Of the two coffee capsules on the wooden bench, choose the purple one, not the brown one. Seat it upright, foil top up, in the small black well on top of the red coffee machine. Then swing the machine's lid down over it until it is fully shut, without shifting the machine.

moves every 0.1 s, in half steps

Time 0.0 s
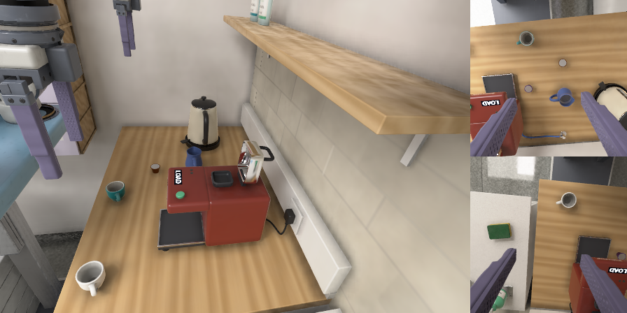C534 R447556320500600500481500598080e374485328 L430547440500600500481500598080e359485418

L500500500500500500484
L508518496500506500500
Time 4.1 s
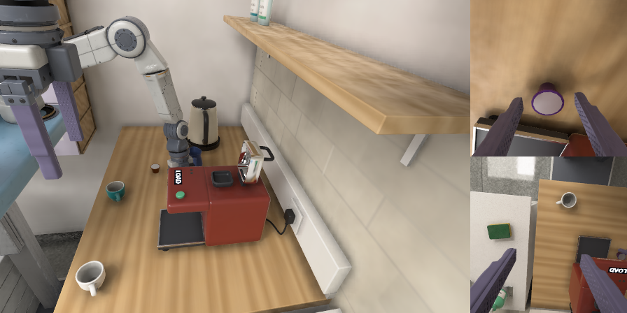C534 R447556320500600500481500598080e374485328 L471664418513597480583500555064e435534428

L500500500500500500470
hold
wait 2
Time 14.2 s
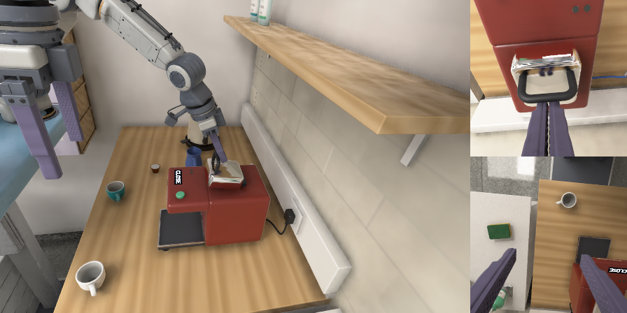C534 R447556320500600500481500598080e374485328 L503600388538592507481500598002e415508402

L486514497
L490510499
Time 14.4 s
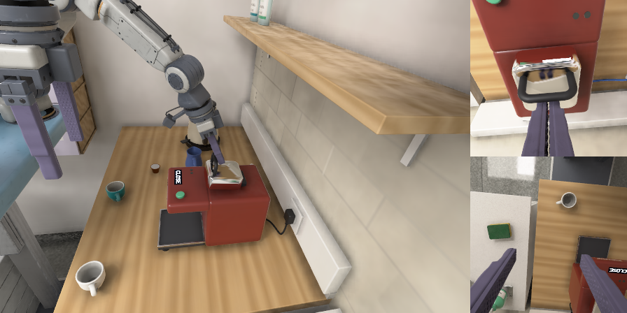C534 R447556320500600500481500598080e374485328 L502601388537592507481500598002e415508402

hold
L494506500
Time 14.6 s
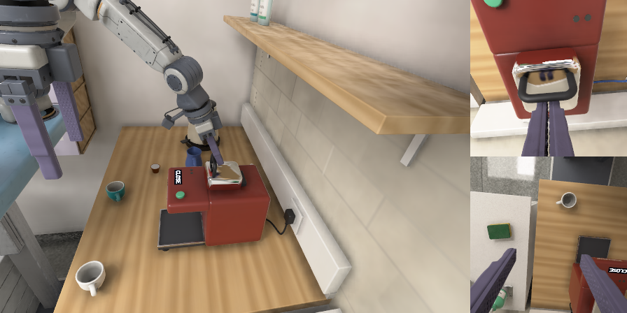C534 R447556320500600500481500598080e374485328 L501602388537592507481500598002e415508402

L494506500
L494506498
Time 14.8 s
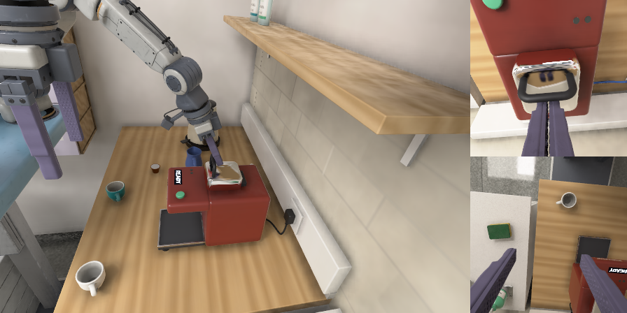C534 R447556320500600500481500598080e374485328 L501602388537592507481500598002e415508402

L496504499
L496504499
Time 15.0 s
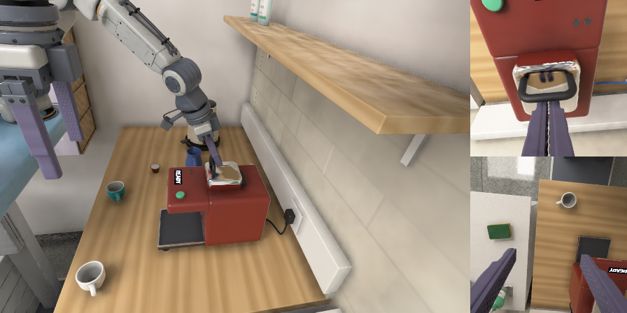C534 R447556320500600500481500598080e374485328 L501603388537593507481500598002e415508402

L498502499
hold
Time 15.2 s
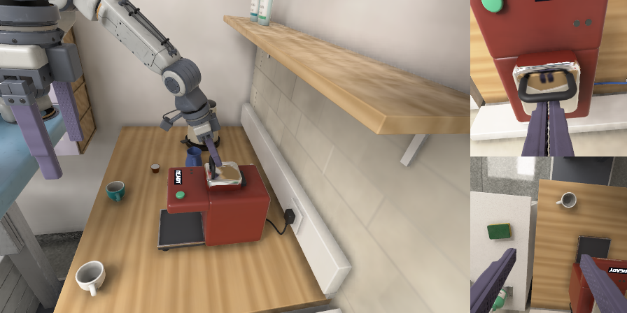C534 R447556320500600500481500598080e374485328 L500603388537592507481500598002e415508402

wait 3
L498502499
hold
L496504501
L496504501
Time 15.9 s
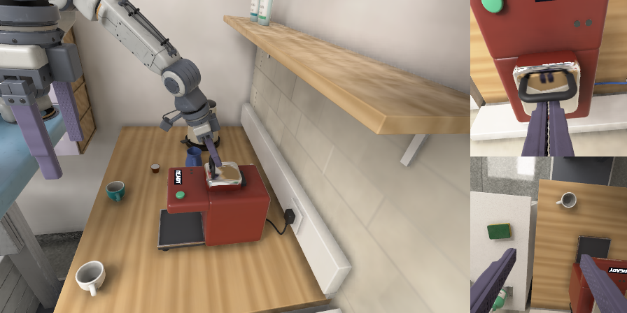C534 R447556320500600500481500598080e374485328 L500603388537592507481500598002e415508402

L494506500
L500500500
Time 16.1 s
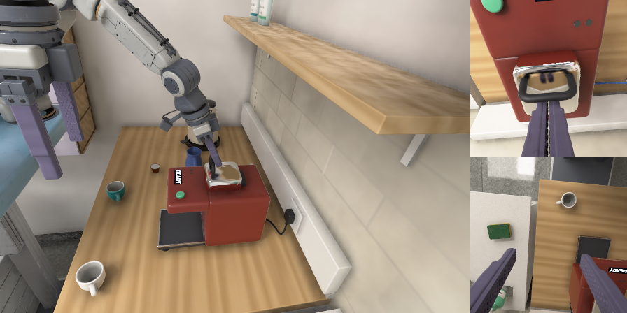C534 R447556320500600500481500598080e374485328 L500603388538592507482500598002e415508402

hold
hold
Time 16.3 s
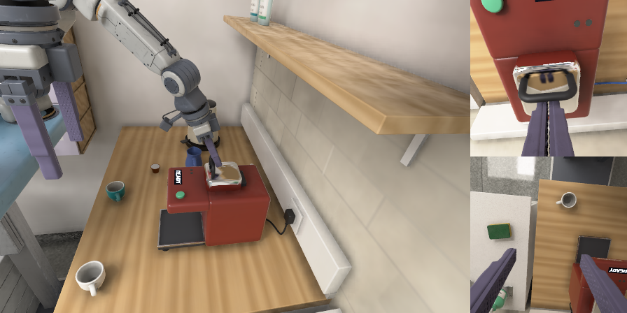C534 R447556320500600500481500598080e374485328 L500603388538592507481500598002e415508402

hold
hold
hold
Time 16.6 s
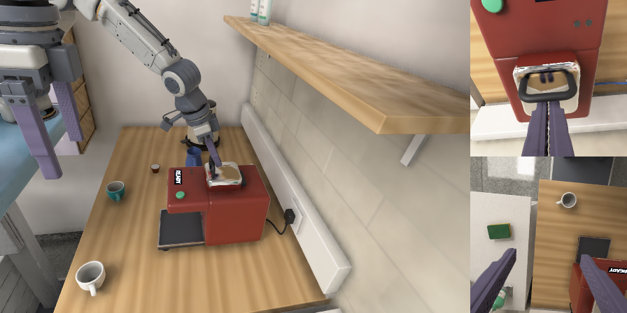C534 R447556320500600500481500598080e374485328 L500603388537593507481500598002e415508402

L500482500499500502540
L500460500499500502540
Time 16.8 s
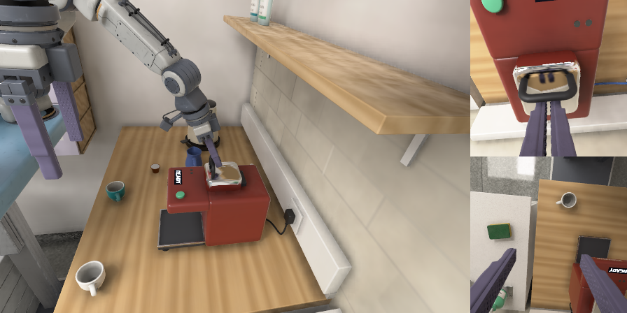C534 R447556320500600500481500598080e374485328 L500603388537593507481500598019e415508402

L492428497500500500540
L480404496500500500538
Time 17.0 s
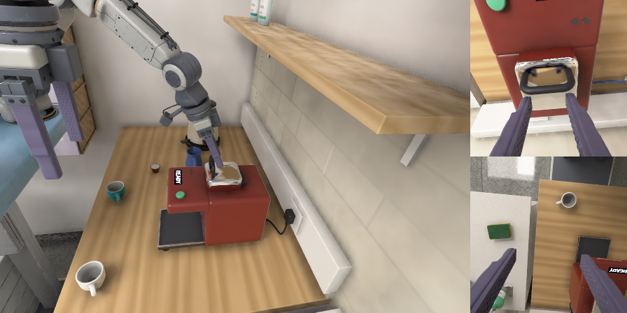C534 R447556320500600500481500598080e374485328 L500598388537593507481500598050e413507402

L466388493
L459384491
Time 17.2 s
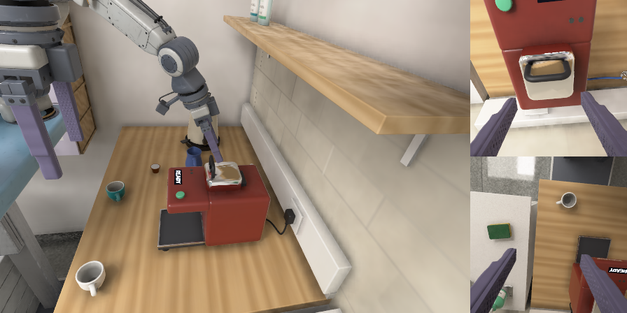C534 R447556320500600500481500598080e374485328 L498590387537593507481500598080e409503403

L463400492
L470422494
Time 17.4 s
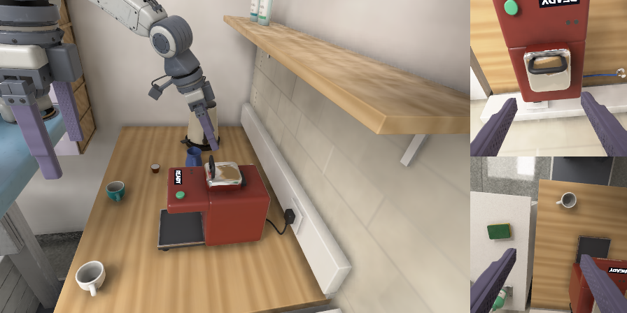C534 R447556320500600500481500598080e374485328 L495581387537593507481500598080e405500404

L482452498
L492474499
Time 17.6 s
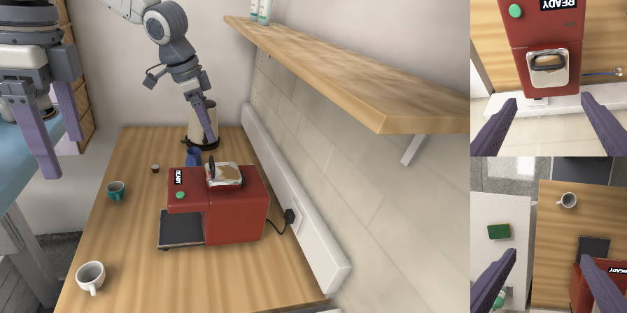C534 R447556320500600500481500598080e375485328 L493576386537593507481500598080e402498404

hold
hold
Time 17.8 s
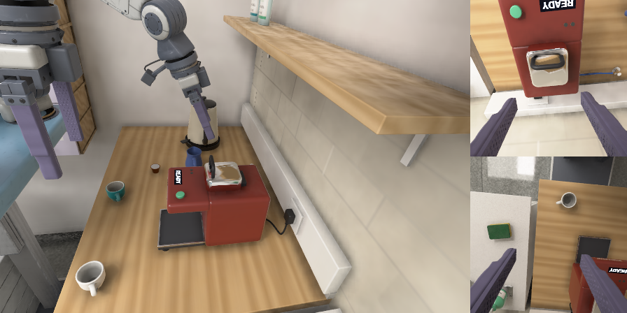C534 R447556320500600500481500598080e374485328 L493575386537593507481500598080e402498405

hold
hold
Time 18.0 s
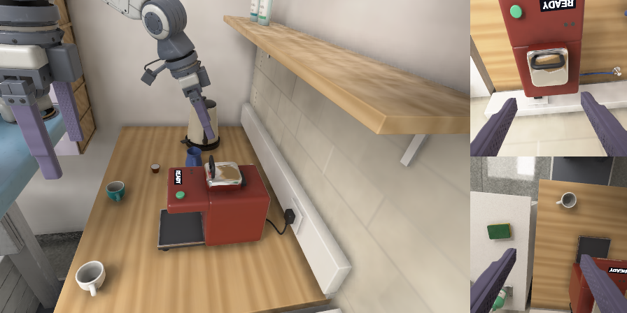C534 R447556320500600500481500598080e374485328 L493575386537593507481500598080e402498405

hold
hold
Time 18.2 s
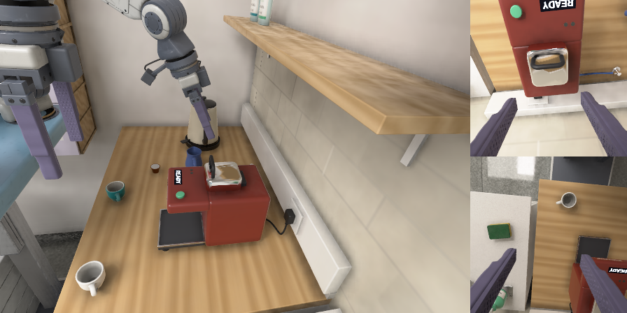C534 R447556320500600500481500598080e374485328 L493575386537593507481500598080e402498405

hold
hold
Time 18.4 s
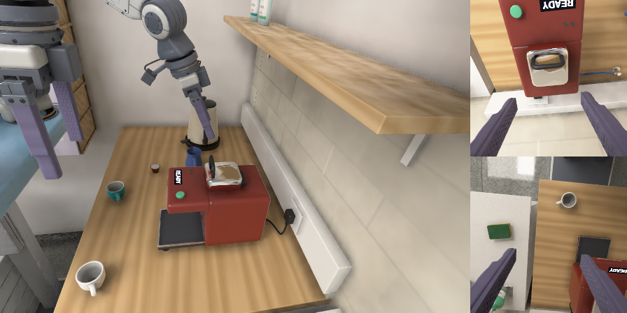C534 R447556320500600500481500598080e374485328 L493575386537593507481500598080e402498405

hold
hold
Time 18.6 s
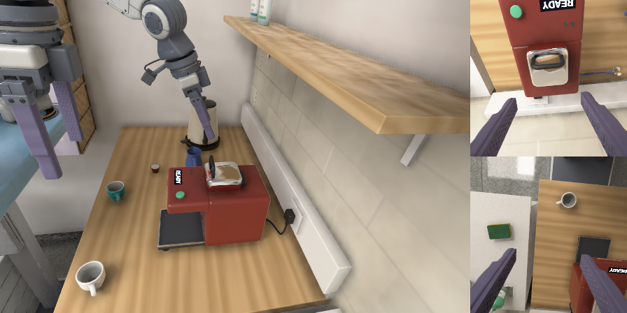C534 R447556320500600500481500598080e374485328 L493575386537593507481500598080e402498405

done
